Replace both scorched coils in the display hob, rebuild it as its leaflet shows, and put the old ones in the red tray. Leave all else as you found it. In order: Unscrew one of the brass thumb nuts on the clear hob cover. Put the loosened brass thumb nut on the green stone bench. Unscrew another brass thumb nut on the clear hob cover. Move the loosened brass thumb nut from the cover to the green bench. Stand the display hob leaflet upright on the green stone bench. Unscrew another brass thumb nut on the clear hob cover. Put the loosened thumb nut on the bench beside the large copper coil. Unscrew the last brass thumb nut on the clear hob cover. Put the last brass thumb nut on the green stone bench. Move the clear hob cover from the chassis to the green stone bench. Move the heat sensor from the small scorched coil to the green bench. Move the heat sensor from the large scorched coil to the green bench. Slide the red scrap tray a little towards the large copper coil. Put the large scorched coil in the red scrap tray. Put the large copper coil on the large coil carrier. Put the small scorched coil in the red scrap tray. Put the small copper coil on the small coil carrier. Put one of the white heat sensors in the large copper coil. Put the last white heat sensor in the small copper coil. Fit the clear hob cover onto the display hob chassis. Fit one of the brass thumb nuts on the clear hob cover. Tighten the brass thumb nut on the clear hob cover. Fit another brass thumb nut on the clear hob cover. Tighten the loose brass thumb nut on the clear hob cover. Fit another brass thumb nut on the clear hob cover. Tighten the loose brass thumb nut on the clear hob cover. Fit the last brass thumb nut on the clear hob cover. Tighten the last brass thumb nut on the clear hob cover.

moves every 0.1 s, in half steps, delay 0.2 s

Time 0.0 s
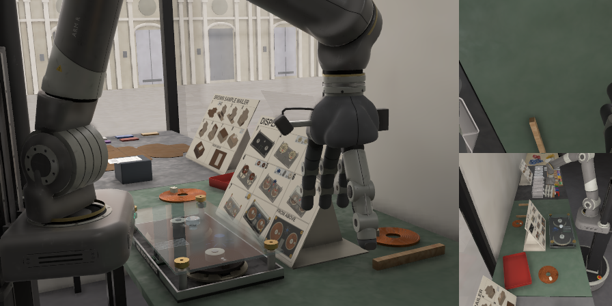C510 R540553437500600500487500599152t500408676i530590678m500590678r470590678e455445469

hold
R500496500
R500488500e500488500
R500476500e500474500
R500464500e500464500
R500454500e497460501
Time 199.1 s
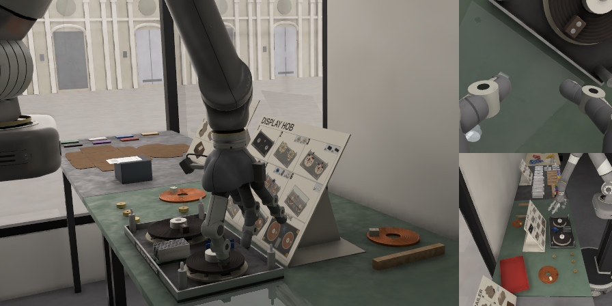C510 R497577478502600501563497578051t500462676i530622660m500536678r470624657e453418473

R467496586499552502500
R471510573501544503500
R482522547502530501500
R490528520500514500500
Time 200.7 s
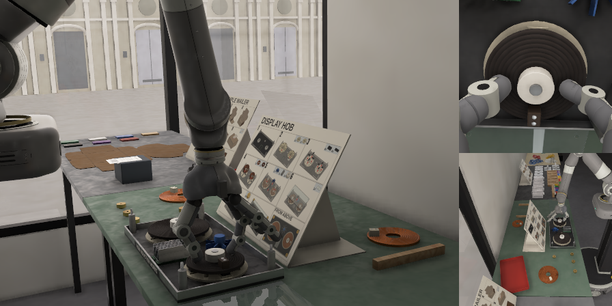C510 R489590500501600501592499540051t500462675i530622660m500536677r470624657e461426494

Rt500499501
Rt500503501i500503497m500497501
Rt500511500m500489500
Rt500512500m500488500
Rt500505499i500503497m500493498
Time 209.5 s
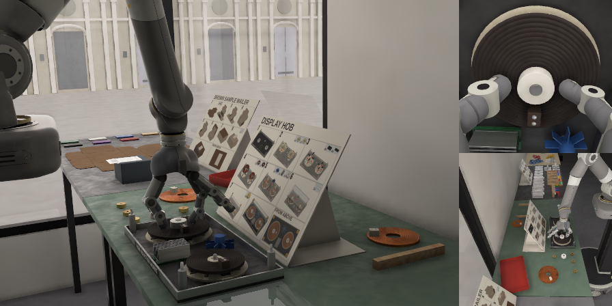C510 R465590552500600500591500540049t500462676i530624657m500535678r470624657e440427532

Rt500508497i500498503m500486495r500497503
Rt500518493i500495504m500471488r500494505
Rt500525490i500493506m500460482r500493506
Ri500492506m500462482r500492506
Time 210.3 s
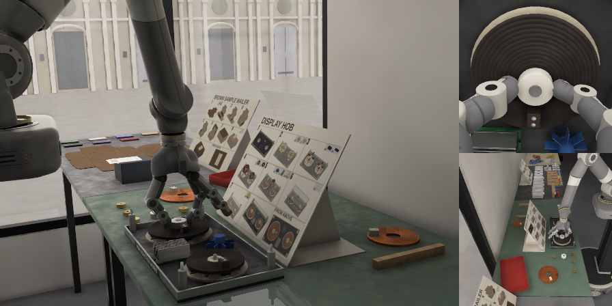C510 R465590553500600500591500540032t500471674i530614665m500527677r470613666e440427532

R499480497i500492505r500492505
R498474499t500521493i500492505m500467486r500492505
R498464504498496499500t500515495i500492504m500475491r500491504
R492452521498484499500t500510497i500491504m500482494r500494503
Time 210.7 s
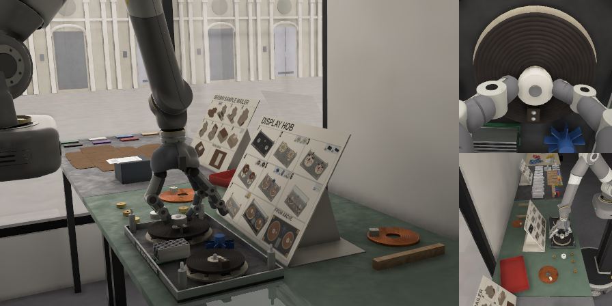C510 R465587552501600500591499540032t500471675i530604672m500527677r470603672e438424530

R481452544500466500500i500493503r500496502
R471478573500442500500t500514496m500477492r500497501
R462508595499422502500t500517495i500499501m500473490r500498500
R458524609497414501500t500520494m500470488r500499500
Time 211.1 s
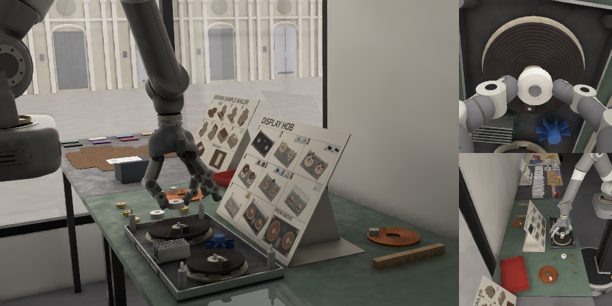C510 R463577559501600501582499557034t500470675i530594676m500527677r470596676e431420529

R455526610498412499500t500522492m500466485
R454524607500412500500t500525491m500462483
R457524606502414501500t500526490m500460481
R457526606502414501500
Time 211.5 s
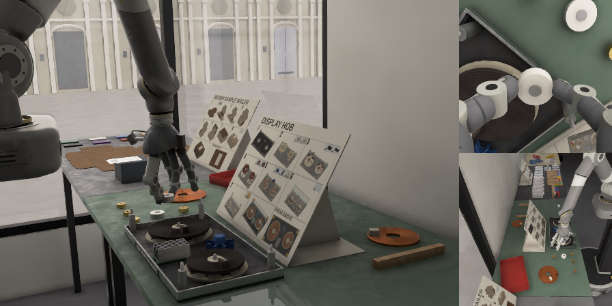C510 R453582583501600499528501596033t500471675i530594677m500527677r470594676e432429540

R457526606500414500500
R459526598500422500500
R465530585502432501500
R477538556502454501500
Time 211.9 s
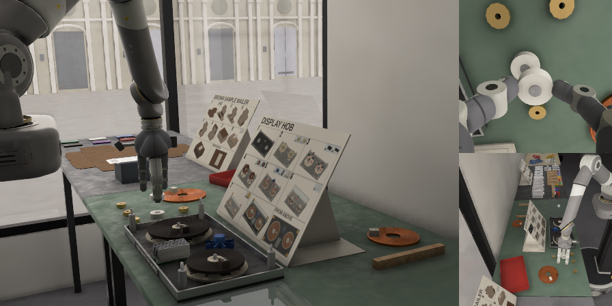C510 R444588606501600499463501593032t500471675i530594677m500526677r470594676e433441550

R489544528503476499500
R495538511
R499524502
R501512498502500501500t500524491m500463484
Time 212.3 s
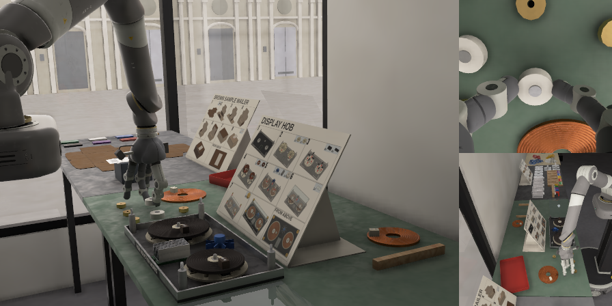C510 R439597617501600499437501577032t500471675i530594677m500526677r470594676e434451557

Rt500519493i500499500m500470488r500499500
Rt500522492m500466486
Rt500524491m500462483
R500500500t500526490i500501499m500461482r500501500
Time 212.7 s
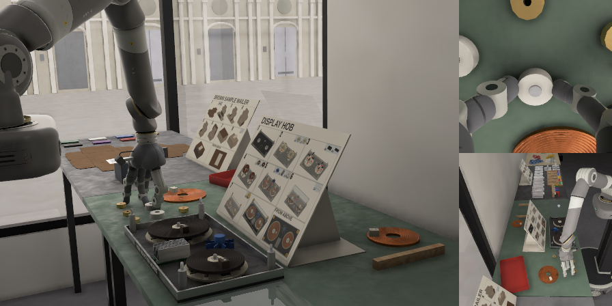C510 R439598617501600500437500577032t500471675i530593677m500527677r470593677e434451557

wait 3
Rt500522492m500466485
Rt500509497m500485495
Rt500499500m500500501
Rt500498500m500501500
Rt500498500m500503500
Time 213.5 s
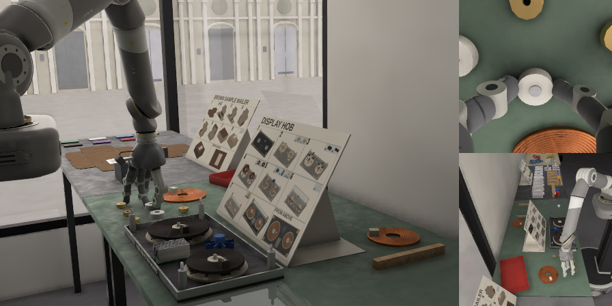C510 R439598618500600500437500577034t500470675i530594676m500527677r470594676e434451557

Rt500497500m500504500
Rt500497500i500502499m500504500r500502499
Rt500497500m500504500
Rm500504500
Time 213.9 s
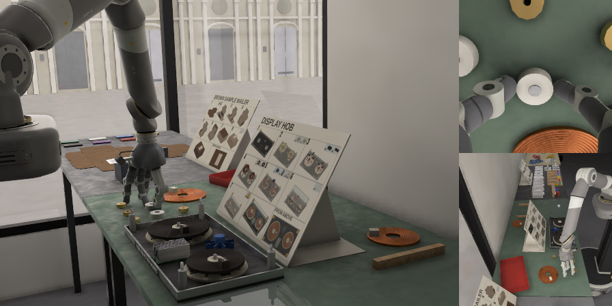C510 R439598618500600500437500577040t500467675i530594676m500530677r470594676e434451557

Rt500498500
hold
R501488498
R502472496
R508452484500504500500i500512494r500513493
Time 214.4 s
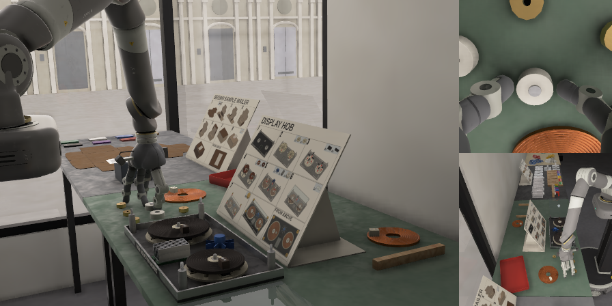C510 R439597617500600500437500577046t500464675i530596675m500534677r470596676e434450556

R516436468500510500500i500520489m500500501r500520489
R531440442500520500500t500500501r500520488
R545454413500528500500t500499501i500514490r500514490
R552464398499530502500i500511492r500507494
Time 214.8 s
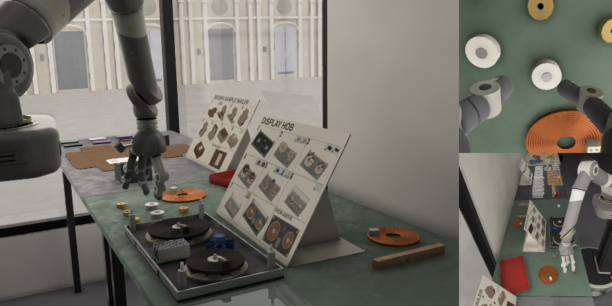C510 R443585610501600501443500582047t500464675i530613666m500534678r470615665e435439548

R552466394497532501500i500508493r500505495
R552468394497532501500i500505496r500505496
R554468395497532501500m500501500r500503497
R554468395499532502500
